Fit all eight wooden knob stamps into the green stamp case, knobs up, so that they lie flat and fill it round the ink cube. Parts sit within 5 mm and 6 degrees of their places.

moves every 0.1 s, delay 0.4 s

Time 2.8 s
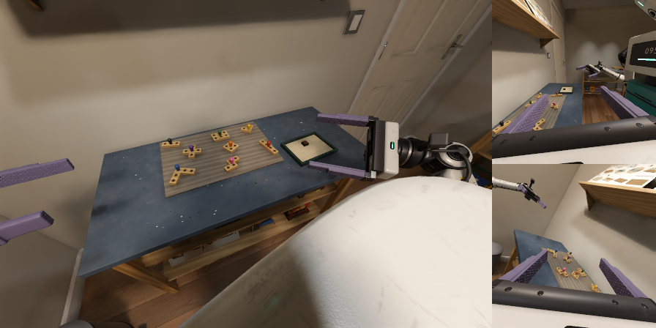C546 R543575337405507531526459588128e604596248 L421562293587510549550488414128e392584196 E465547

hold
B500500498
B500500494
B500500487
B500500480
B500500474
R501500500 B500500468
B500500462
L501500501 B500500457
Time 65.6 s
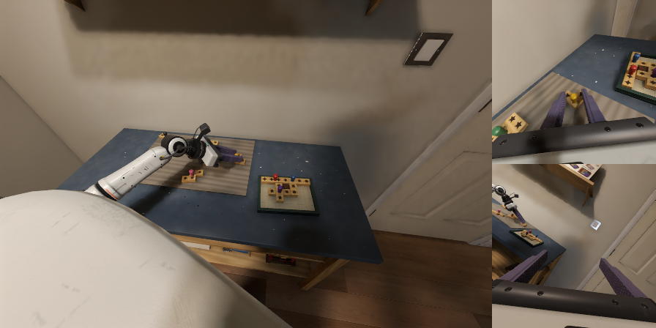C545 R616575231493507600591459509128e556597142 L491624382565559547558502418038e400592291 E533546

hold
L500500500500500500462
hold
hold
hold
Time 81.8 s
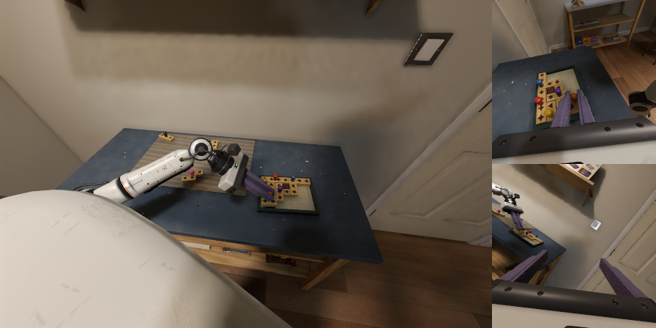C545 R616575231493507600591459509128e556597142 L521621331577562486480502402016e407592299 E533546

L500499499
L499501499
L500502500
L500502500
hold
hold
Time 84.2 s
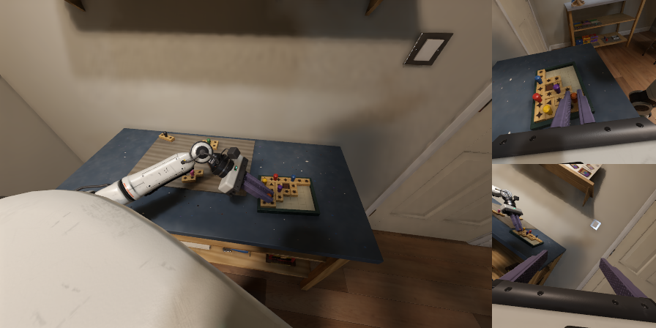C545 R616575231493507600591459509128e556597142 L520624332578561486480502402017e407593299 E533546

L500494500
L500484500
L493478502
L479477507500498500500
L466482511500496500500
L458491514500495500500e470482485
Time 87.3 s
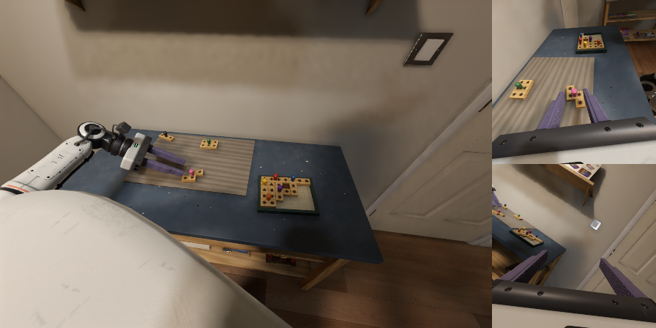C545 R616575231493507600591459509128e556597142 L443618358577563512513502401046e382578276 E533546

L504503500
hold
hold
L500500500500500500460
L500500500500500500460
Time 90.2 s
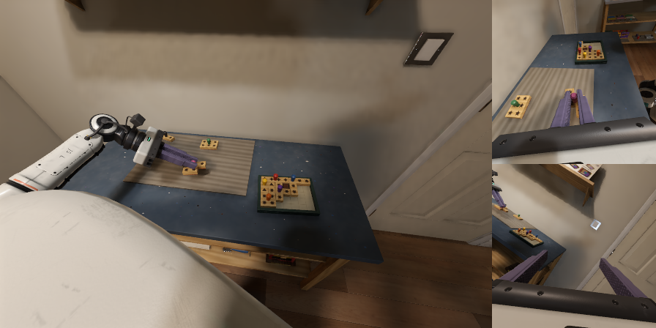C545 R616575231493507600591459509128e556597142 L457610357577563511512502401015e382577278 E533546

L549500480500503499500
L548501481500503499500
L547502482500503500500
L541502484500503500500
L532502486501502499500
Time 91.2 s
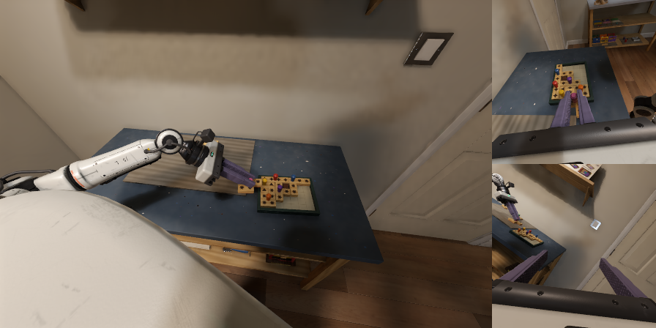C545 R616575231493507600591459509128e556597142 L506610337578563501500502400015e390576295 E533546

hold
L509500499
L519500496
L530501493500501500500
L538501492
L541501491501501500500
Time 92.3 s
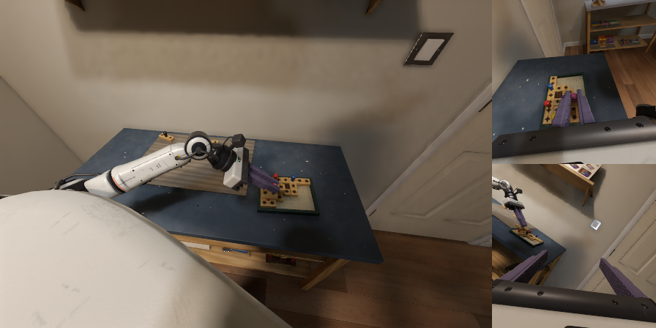C545 R616575231493507600591459509128e556597142 L523611333578563500498502400015e406588303 E533546

L499515500
L499510500
hold
L500501500
hold
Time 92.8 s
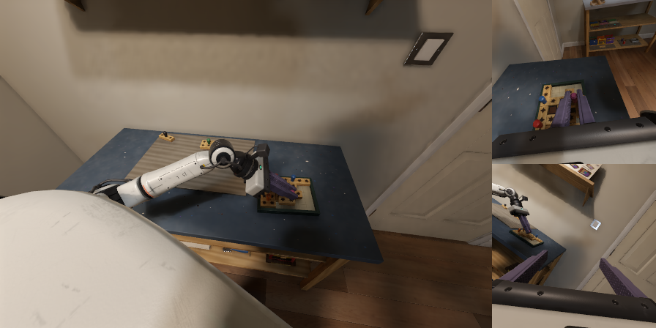C545 R616575231493507600591459509128e556597142 L538617330578563499497502400015e417594304 E533546

hold
L499500501
L499501502
L499503502
L499504501
L500503500
L500502501
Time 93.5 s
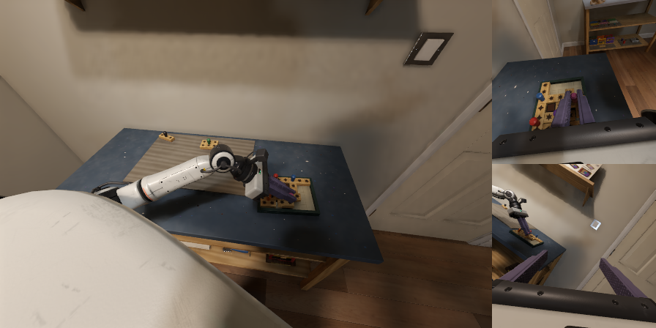C545 R616575231493507600591459509128e556597142 L537620330578563499497502400015e416595303 E533546

L500503501e502503497
L500504501
L498504501
L497503501
L498503501
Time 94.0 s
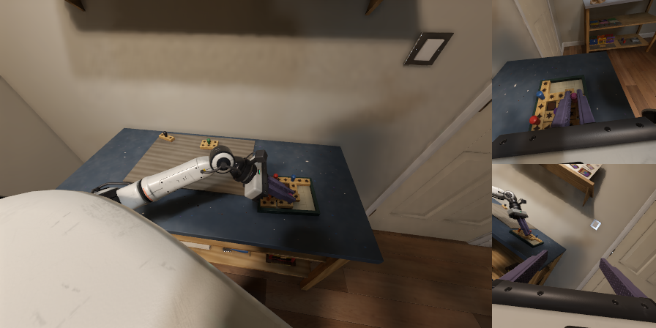C545 R616575231493507600591459509128e556597142 L537621331578563499497502400015e416595303 E533546

L499503501
L499503501
hold
hold
L500501501500500501514
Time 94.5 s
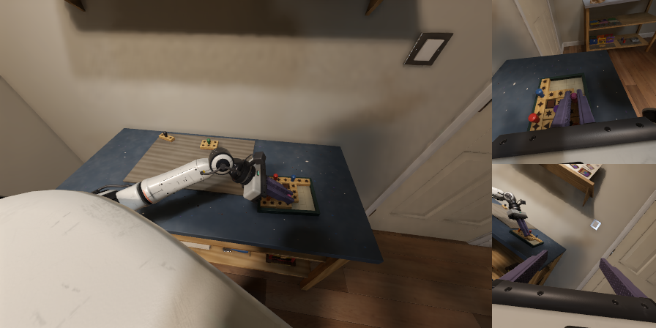C545 R616575231493507600591459509128e556597142 L536623331578562498496502400015e416596302 E533546

L500501501500500501512
hold
hold
hold
hold
L500494499
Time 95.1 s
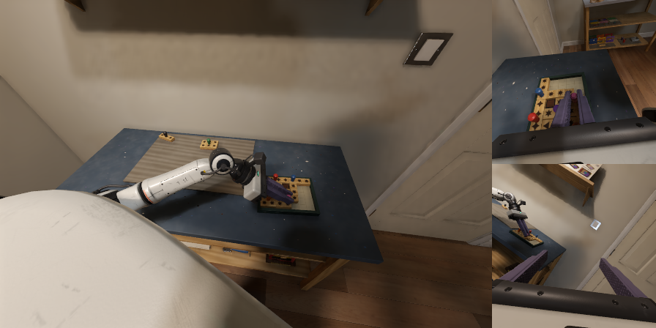C545 R616575231493507600591459509128e556597142 L536624331578563498496502400015e416596302 E533546

L500483499
L492477506500497499500
L479477518500491499500
L468483527500487499500
L462491532500485499500
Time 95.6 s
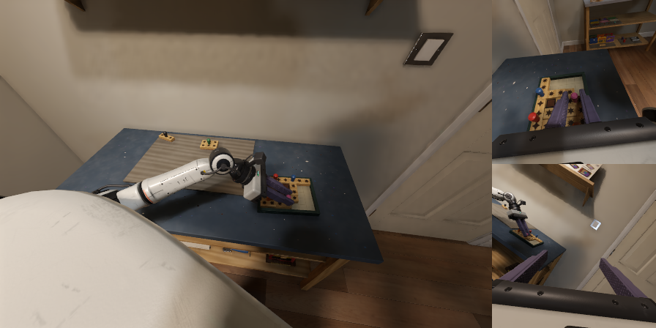C545 R616575231493507600591459509128e556597142 L536623331578563498496502400027e416596302 E533546

L458498535500484499500
L457502537500483499500
L457502537500483499500e475488483
L457502537501483500500
L457502537501483500500
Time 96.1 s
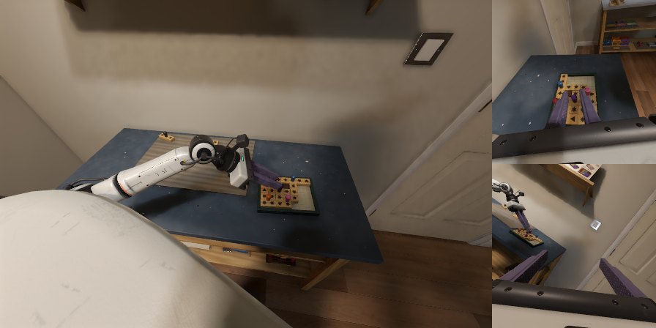C545 R616575231493507600591459509128e556597142 L523613342578562513515502401027e404589301 E533546

L457502537501483499500
L457502537501483499500
L457502537500483500500
L457502537500482500500
L457502536501482500500
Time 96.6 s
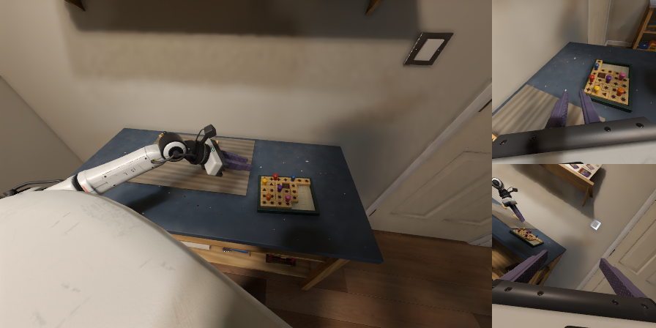C545 R616575231493507600591459509128e556597142 L499614362570560537545502411027e391581292 E533546

L457502536501483500500
L458502535501483500500
L463501531501485500500
L470501525501488500500
L477501519501490500500
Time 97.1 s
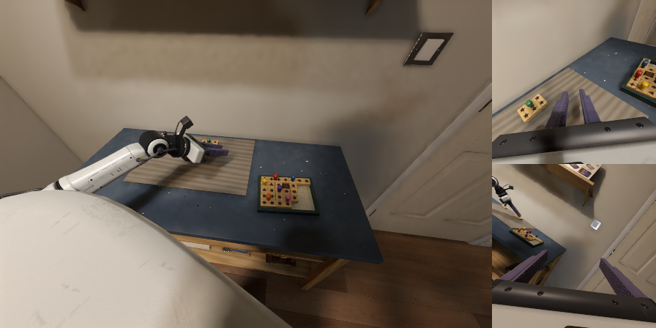C545 R616575231493507600591459509128e556597142 L474615382555559559572501430027e388582285 E533546

L483501514500493500500
L489500509500495500500
hold
hold
L500500500
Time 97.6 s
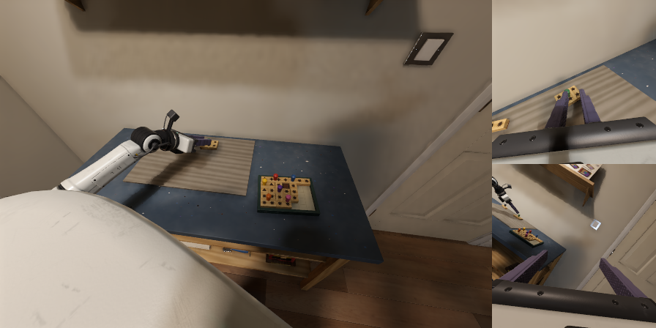C545 R616575231493507600591459509128e556597142 L457615396540558571586502449027e391586284 E533546

hold
L502504504
L505510510
L507514514
L509516516
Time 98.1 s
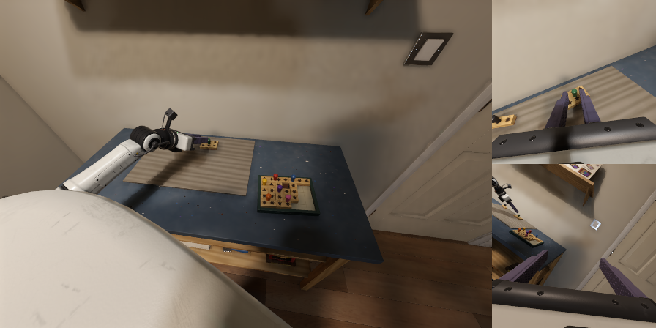C545 R616575231493507600591459509128e556597142 L453615399536558573589502455027e392587285 E533546

L508514514
L505509510
L502505505
hold
hold
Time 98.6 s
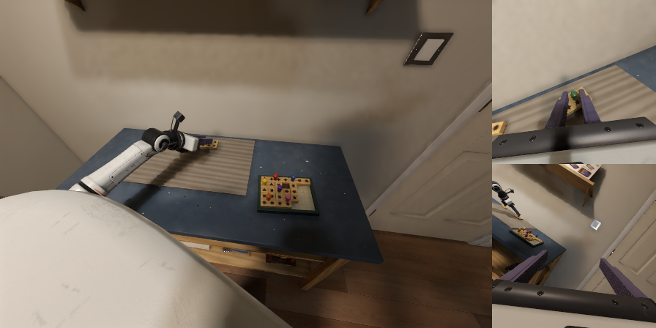C545 R616575231493507600591459509128e556597142 L456622406536558573589501455027e396589289 E533546

hold
L500500500500500500473
hold
hold
hold
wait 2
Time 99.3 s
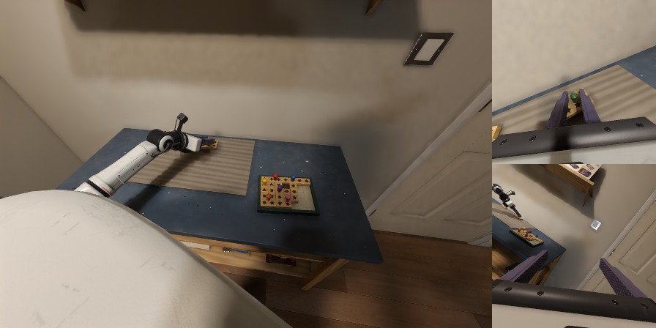C545 R616575231493507600591459509128e556597142 L457624408536558573589502455027e398590291 E533546

L500496500
L500488500
L500480500
L500474500
L500476500
L500483501
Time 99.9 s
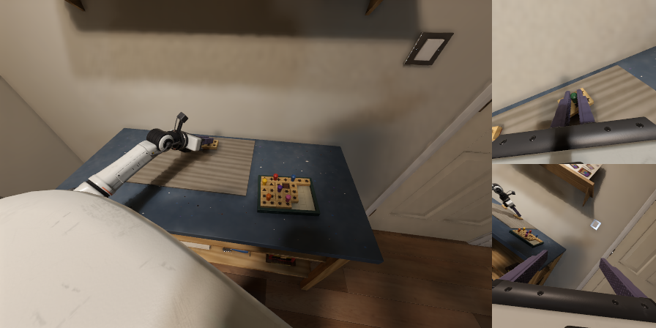C545 R616575231493507600591459509128e556597142 L457623408536558573589502455016e398590291 E533546

L500490501
L500496500
hold
hold
L506499495500504500500
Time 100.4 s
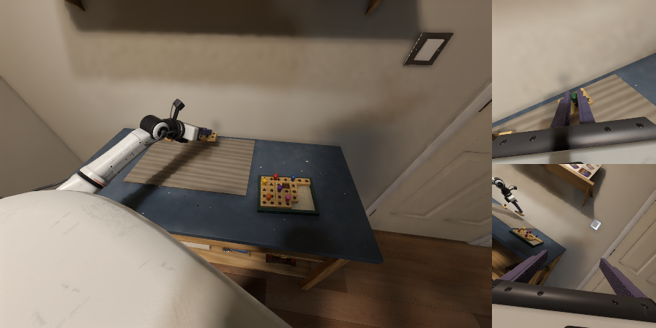C545 R616575231493507600591459509128e556597142 L457612408536558573589502455016e396586294 E533546

L514498489500508500500e492491500
L521498484500513500500
L526498479500516500500
L528496477500517500500
L529497477500518500500
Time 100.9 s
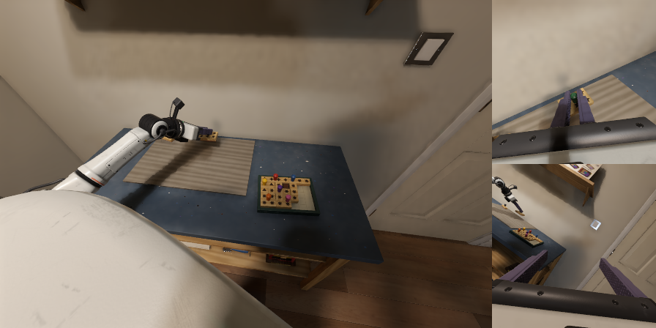C545 R616575231493507600591459509128e556597142 L459611406539558572587502451016e395585294 E533546

L529498477500518500500
L529498477500518500500
L529499476500518500500
L529499477500518499500
L529499477500518499500
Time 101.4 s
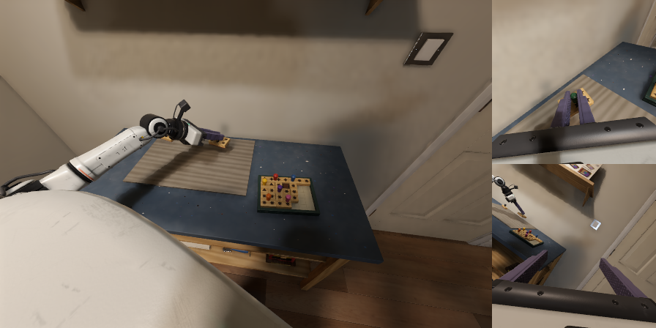C545 R616575231493507600591459509128e556597142 L474609395559558556568502427016e391579295 E533546

L529499476500518500500
L528499476500518500500
L528500476500518500500
L528501476500518500500
L528501476500517500500
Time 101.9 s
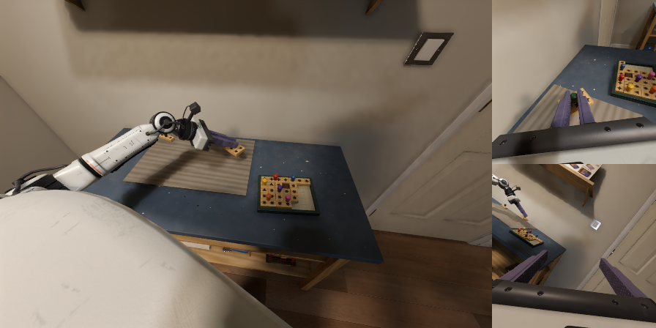C545 R616575231493507600591459509128e556597142 L488609384573558536542502409016e395579299 E533546

L528502476499517500500
L528502477500518500500
L528502477500518500500
L526502478500516500500
L522502481500513500500
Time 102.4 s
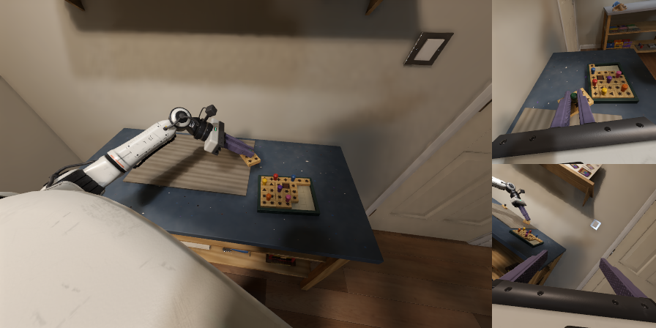C545 R616575231493507600591459509128e556597142 L506609369581558506506502400016e404583306 E533546

L518501485500511500500
L512501490500508500500
L507501494500505500500
L504501497
hold
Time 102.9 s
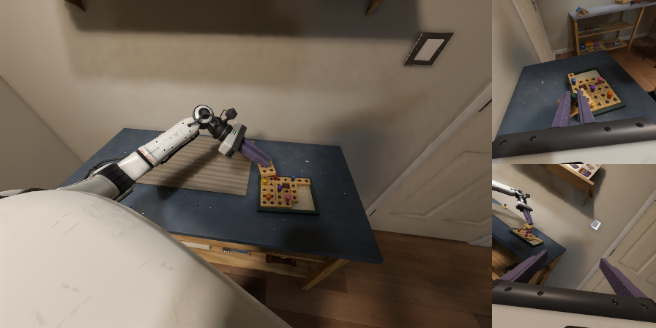C545 R616575231493507600591459509128e556597142 L520610358579558481476502403016e418586314 E533546

hold
hold
L509500494500501500500e508504499
L520500488500503500500
L530501482500505500500
L537501478500505500500
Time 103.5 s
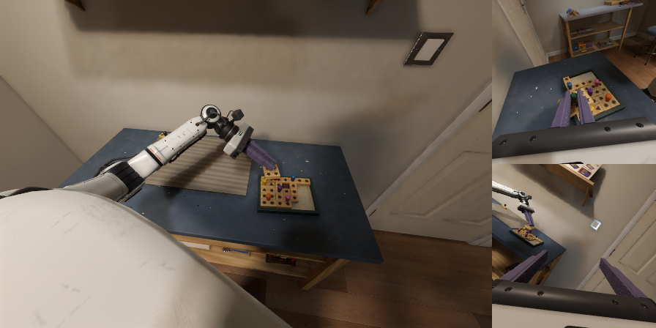C545 R616575231493507600591459509128e556597142 L524611356578558476469502405016e423586316 E533546

L540502475500505500500
L540501475500506500500
L537501478500506500500
L531504481501504500500
L518512489501502499500
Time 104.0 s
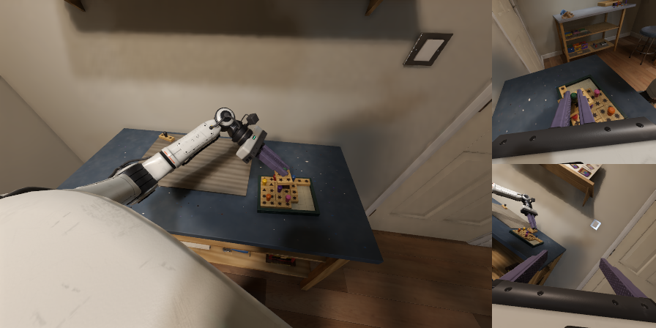C545 R616575231493507600591459509128e556597142 L536612348576558471463502407016e432589317 E533546

L505520497500501499500
L500518500
L500512500
hold
hold
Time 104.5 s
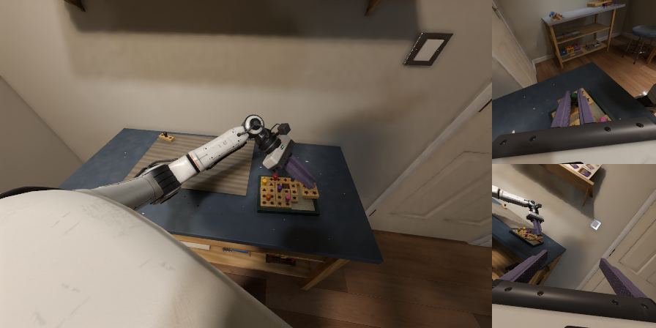C545 R616575231493507600591459509128e556597142 L554613338573558465455502411016e445590317 E533546

hold
L499500499
L498501498
L499502498
L500502499
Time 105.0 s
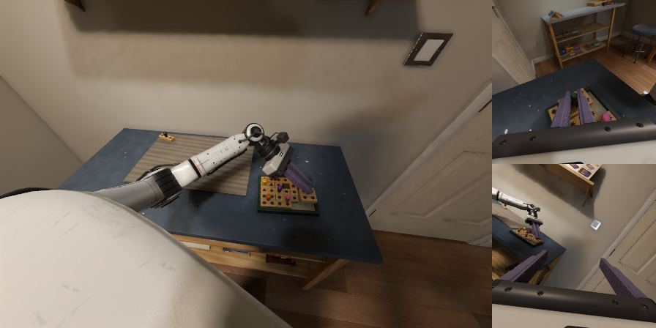C545 R616575231493507600591459509128e556597142 L554620338573558464455502411016e446592316 E533546

L499502500
L498502500
L498503500
L499505500
L500505503
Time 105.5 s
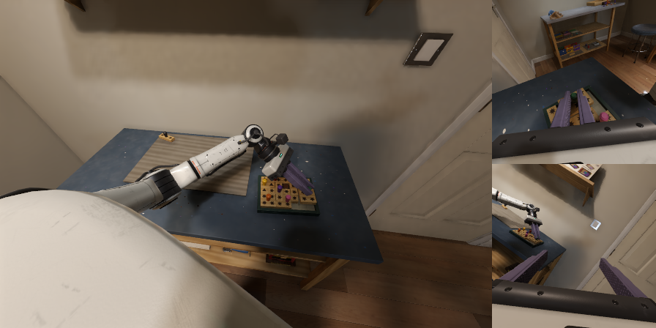C545 R616575231493507600591459509128e556597142 L554621337573558464455502411016e445592315 E533546

L501503505
L501501505
L501501504
L501502503
L500503501
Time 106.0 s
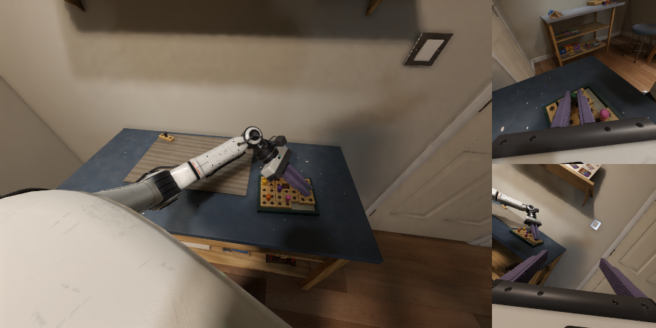C545 R616575231493507600591459509128e556597142 L553623337573558464455502411016e445593315 E533546

L500502500
hold
hold
L500502500500500500530
hold
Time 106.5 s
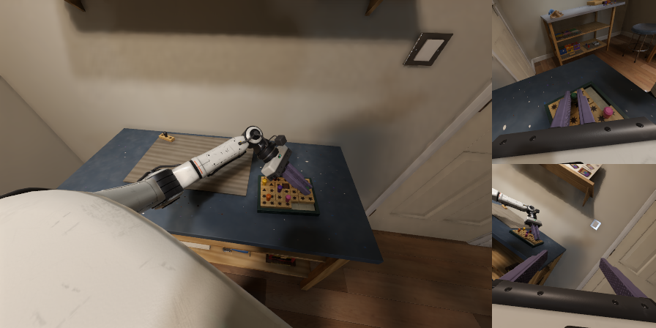C545 R616575231493507600591459509128e556597142 L554624339573558464455502411016e447592316 E533546

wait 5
L500501500
hold
hold
L500494500
L500484500
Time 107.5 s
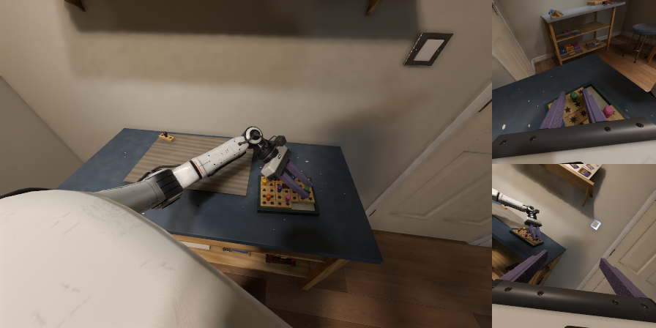C545 R616575231493507600591459509128e556597142 L553625339573558464455502411046e447592315 E533546

L492477504501497501500e489498502
L479477511501491501500
L467483517500487501500
L461490521500485501500
L459497522500483501500
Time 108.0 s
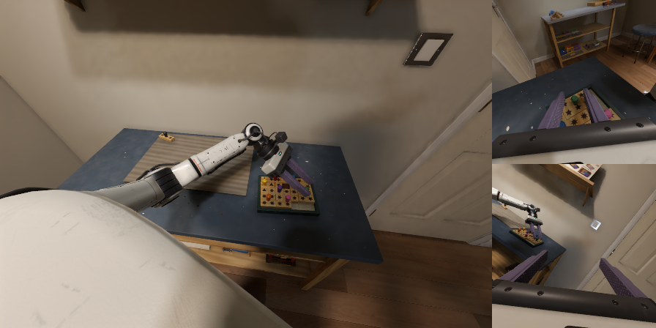C545 R616575231493507600591459509128e556597142 L553620339574558465455502411046e446591316 E533546

L458500522500483501500
L458500521500483501500
L458500521500483501500e461493483
L457501522500483501500e464491482
L457502523500483502500e466487483
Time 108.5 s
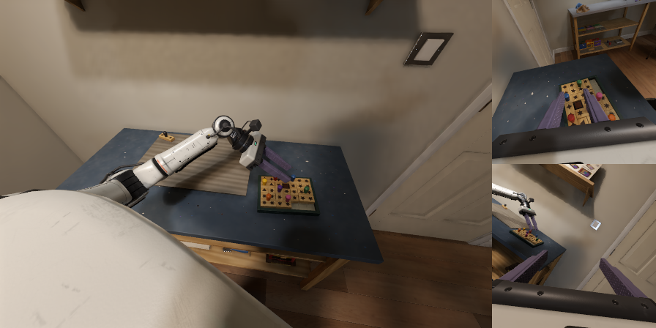C545 R616575231493507600591459509128e556597142 L533613350579560487482502402046e425590313 E533546

L457501523499483502500
L457501523499483501500
L457501522500483501500
L458501522500483502500
L458501523499483502500e481488485
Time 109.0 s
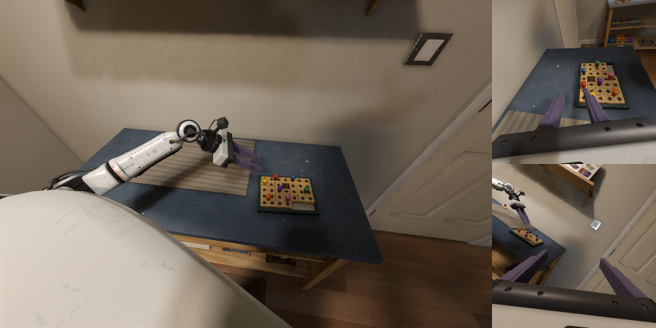C545 R616575231493507600591459509128e556597142 L509614361577562514515502401046e403585303 E533546

L457502523499483502500
L457502523499483502500
L457502523499482501500
L457502523499482501500
L457502522499483502500
